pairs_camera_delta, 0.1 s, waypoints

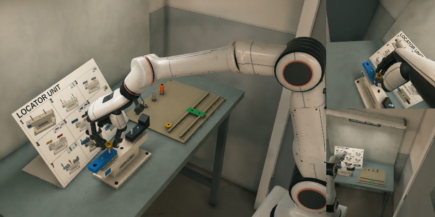R -179 111 1109, 0 81 58, -100 -1 2, 19, tips 22 43 176, 34 82 178, 9 84 178, -14 61 79, -31 60 72. Camera 882, 0 -81 -58

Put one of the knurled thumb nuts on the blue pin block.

position x=+0 y=+2 z=+0 grip=-15 thumb thumb_x=+2 thumb_y=+25 thumb_z=-8 index index_x=-3 index_y=-13 index_z=-5 middle middle_x=-1 middle_y=-13 middle_z=-6 ring ring_x=-1 ring_y=+0 ring_z=+0 little little_x=+1 little_y=-1 little_z=+1
